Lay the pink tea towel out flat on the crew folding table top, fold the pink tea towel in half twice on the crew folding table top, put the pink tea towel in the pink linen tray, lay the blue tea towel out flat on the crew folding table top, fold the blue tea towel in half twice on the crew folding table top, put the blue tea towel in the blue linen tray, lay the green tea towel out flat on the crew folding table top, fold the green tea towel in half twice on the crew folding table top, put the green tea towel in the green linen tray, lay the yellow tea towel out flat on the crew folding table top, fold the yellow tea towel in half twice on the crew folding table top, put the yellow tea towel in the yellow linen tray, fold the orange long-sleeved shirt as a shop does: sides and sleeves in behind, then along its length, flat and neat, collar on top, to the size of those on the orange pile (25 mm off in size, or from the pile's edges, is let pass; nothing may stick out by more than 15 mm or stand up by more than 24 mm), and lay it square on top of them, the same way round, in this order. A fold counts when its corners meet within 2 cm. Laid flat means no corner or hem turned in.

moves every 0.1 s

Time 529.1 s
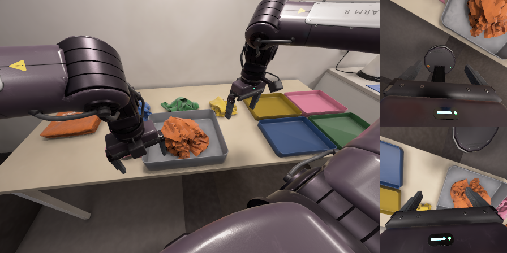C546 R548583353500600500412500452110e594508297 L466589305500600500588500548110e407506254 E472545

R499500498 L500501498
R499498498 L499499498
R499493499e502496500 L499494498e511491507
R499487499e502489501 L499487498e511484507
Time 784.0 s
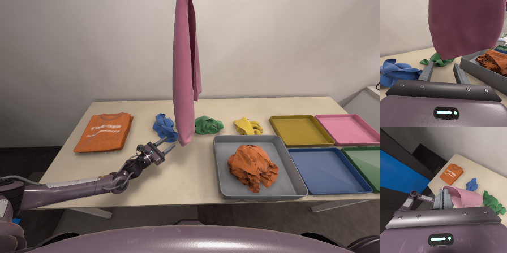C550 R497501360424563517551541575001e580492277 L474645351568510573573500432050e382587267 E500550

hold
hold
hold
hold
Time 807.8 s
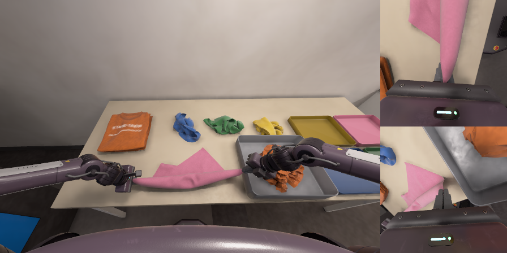C550 R564656316466592518578538451001e630553255 L433677309517597518503517402002e375562263 E500550

hold
hold
hold
hold
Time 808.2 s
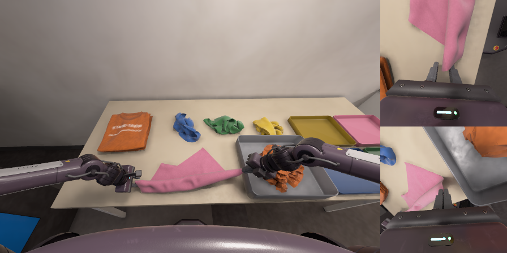C550 R564656316466592518578538451001e630553255 L433677309517597518503517402026e375562263 E500550

hold
hold
hold
hold
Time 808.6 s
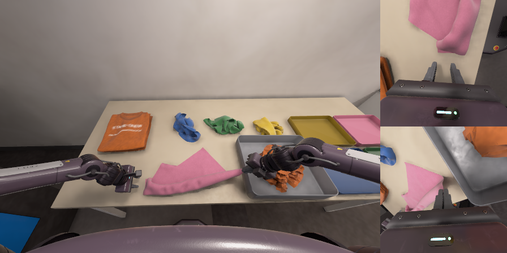C550 R564656316466592518578538451001e630553255 L433677309517597517503517402034e375562263 E500550

hold
L496497498
L492492496
L485484493
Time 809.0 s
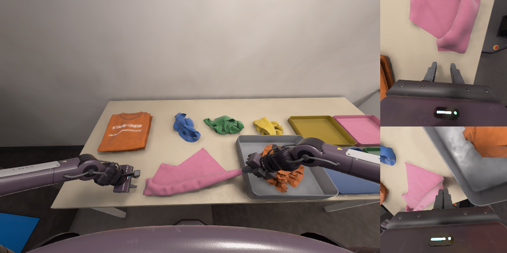C550 R564656316466592518578538451001e630553255 L431676309517597517503517402034e373561261 E500550

R500501499 L481478491
L484476495500500501500
L492478503499500502500
L506483516498500503500
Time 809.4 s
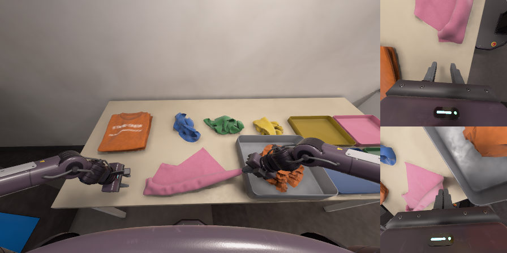C550 R564656316466592518578538451001e630553256 L425665308515597517503517401034e371556252 E500550

L518486527497500504500e510499538
Re500502499 L523487532497501505500e516499549
L524488532497501506500
L524489531498500506500
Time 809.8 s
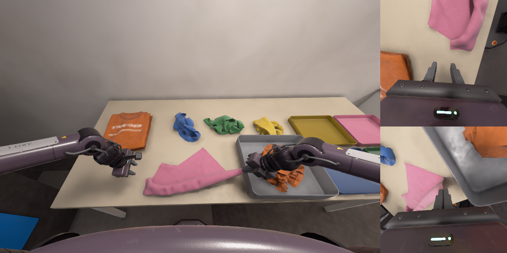C550 R564655316466592517578538451001e630553255 L433659320509599513501513401034e377555269 E500550

L525489531498500505500
L525492529497500505500
L525494530497500504500
L525503530497500503500
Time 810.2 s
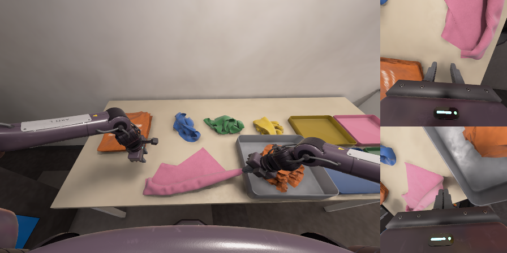C550 R564655316466592518578538451001e630553255 L444655334502600509500509400034e389555288 E500550

L525513530497500502500
L525518529497500501500
L524519527497500500500
L523519526497500500500
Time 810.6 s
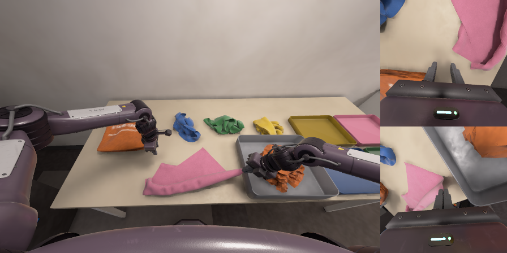C550 R564655316466592518578538451001e629553254 L455661347500600503500503400034e406560301 E500550

L521517525498500500500e540508518
L515512519499500499500e532504513
Re500500502 L509508511e520503507
L503505504500500500500
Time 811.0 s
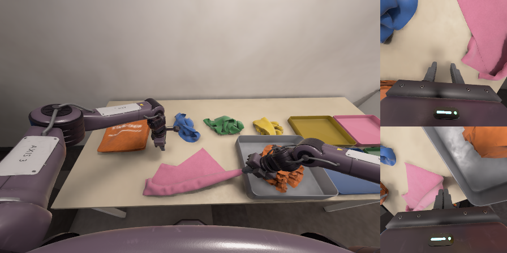C550 R564656316466592518578538451001e629553255 L462668356500600500500500400034e419564306 E500550

hold
L499500499
hold
hold
hold
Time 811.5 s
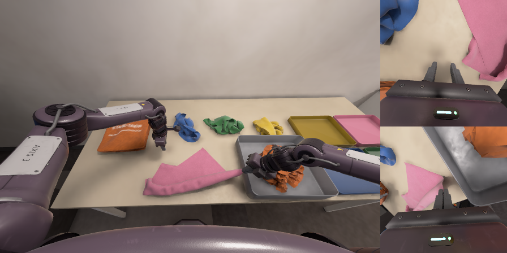C550 R564656316466592518578538451001e629553254 L463668356500600500500500400034e420564307 E500550

L498502496500498500500
L498504491500495500505
L498507484500491500500
L497510477500487500503
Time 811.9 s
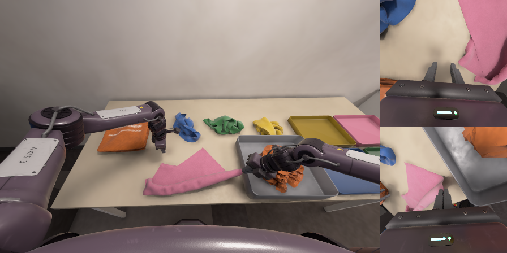C550 R564656316466592518578538451001e629553254 L462670351500600500511500401038e417565306 E500550

L496513473500484500500
L495515473500483500500
L495515474500483499500
L496514476500485499500
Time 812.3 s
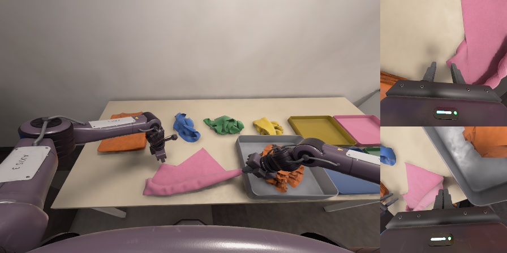C550 R564656316466592518578538451001e629553255 L461676340500600500535500406037e411570301 E500550

L497516482500489500500
L498519489500493500500
L499518494
L500515497500499500505
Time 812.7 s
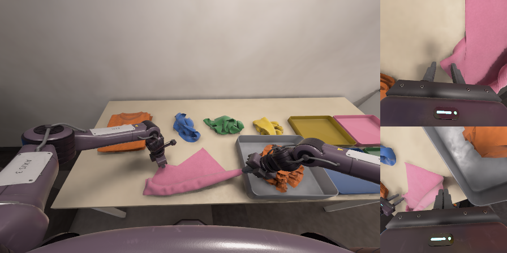C550 R564656316466592518578538451001e629553255 L460682336500600500544500410037e409575299 E500550

L500512499
L499510499
L499507500
L499504500500500500497
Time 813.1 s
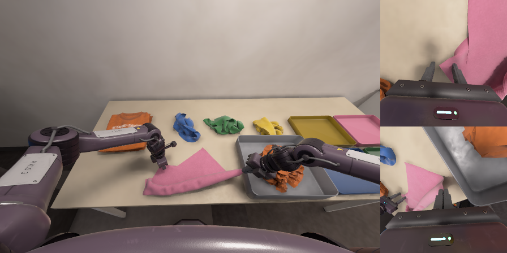C550 R564656316466592518578538451001e629553255 L460686337500600500544500410042e411577299 E500550

hold
hold
L499502500501500500507
hold
